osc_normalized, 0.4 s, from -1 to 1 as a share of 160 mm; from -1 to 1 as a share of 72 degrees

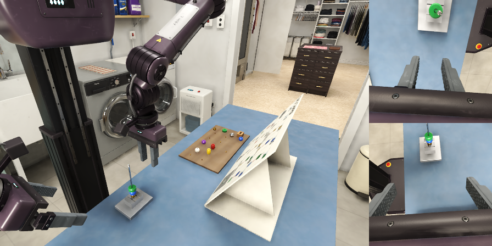R 326 -223 161, 0 67 -74, 100 0 0, 110. L 328 22 125, 0 0 -100, -100 0 0, 34. Base. Camera 704 -319 510, -52 72 -47, 81 58 0

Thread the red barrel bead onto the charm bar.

[0.000, 0.000, 0.000, 0.000, 0.000, 0.000, -1.00, 0.072, 0.492, -0.010, 0.000, 0.000, 0.000, 0.37, 0.000, 0.000, 0.000]
